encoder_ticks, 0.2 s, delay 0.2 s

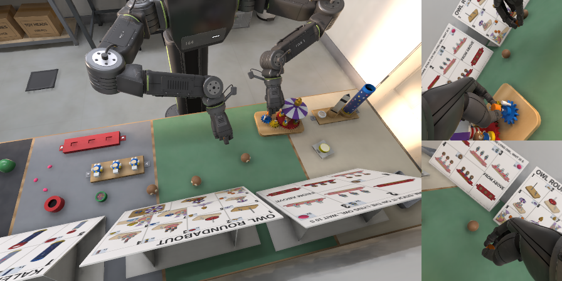R joints 96 36 -109 116 -131 68 -80, 520 -73 84, 1 14 -99, 100 -10 0, 4, tips 16 31 104, 20 46 105, 3 49 104, -8 36 47, -18 35 42. L joints 92 51 -106 127 43 -69 65, 477 144 73, 6 17 -98, -94 35 0, 3, tips 14 -28 104, 13 -50 105, 6 -38 53, -9 -36 47, -18 -35 43. Torso joints 637. Base. Camera 841 -294 726, -45 22 -87, 40 92 3
3145,2462,813,3362,557,2820,1139,4,16,31,104,20,46,105,3,49,104,-8,36,47,-18,35,42,3090,2624,844,3498,2535,1268,2788,3,14,-28,104,13,-50,105,6,-38,53,-9,-36,47,-18,-35,43,637,0,0,2048

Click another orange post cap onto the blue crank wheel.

3143,2458,814,3359,556,2818,1140,0,12,47,97,19,41,103,4,36,97,-9,35,47,-18,35,42,3089,2625,844,3497,2533,1269,2788,0,16,-47,96,16,-32,97,6,-38,53,-9,-36,47,-18,-35,43,637,0,0,2048
